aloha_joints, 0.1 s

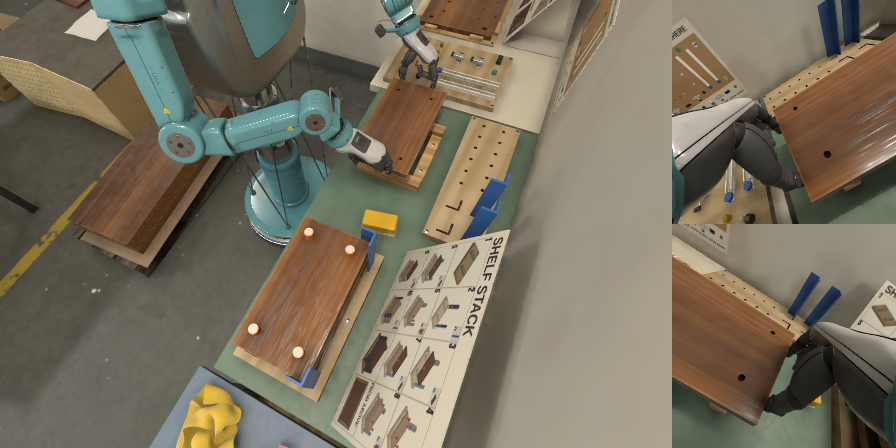R joints 10 22 -27 107 12 -65 39, 447 -150 109, 1 23 -97, 100 -4 0, 49, tips 9 4 124, 12 92 125, 6 43 72. L joints 27 39 -53 104 19 -57 60, 456 154 108, 0 -23 -97, -100 1 0, 47, tips 9 -5 124, 12 -90 125, 6 -44 73. Torso joints 442. Base. Camera 628 -637 808, -24 38 -89, 90 43 -6
[0.469, 0.673, -0.916, 1.818, 0.333, -0.987, 1.050, 0.49, 0.009, -0.005, 0.124, 0.012, -0.090, 0.125, 0.006, -0.044, 0.073, 0.168, 0.376, -0.463, 1.860, 0.208, -1.129, 0.678, 0.51, 0.009, 0.004, 0.124, 0.012, 0.092, 0.125, 0.006, 0.043, 0.072, 0.442, 0.000, 0.000, 0.000]

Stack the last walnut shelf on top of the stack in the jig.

[0.461, 0.700, -0.905, 1.918, 0.349, -1.039, 1.065, 0.48, 0.015, -0.005, 0.124, 0.016, -0.088, 0.125, 0.006, -0.044, 0.074, 0.152, 0.387, -0.460, 1.956, 0.220, -1.195, 0.691, 0.51, 0.015, 0.003, 0.124, 0.015, 0.092, 0.126, 0.006, 0.043, 0.072, 0.442, 0.000, 0.000, 0.000]
